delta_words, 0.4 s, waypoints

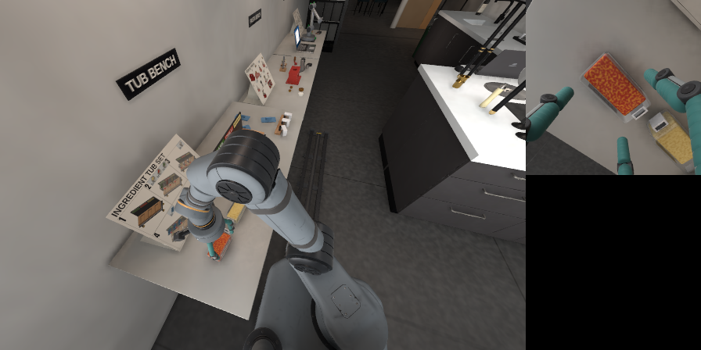R -171 681 212, -1 100 0, -92 -1 39, 104. Base. Camera 780, 0 79 61, 100 0 0

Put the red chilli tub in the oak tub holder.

R right 5 down 57 near 2
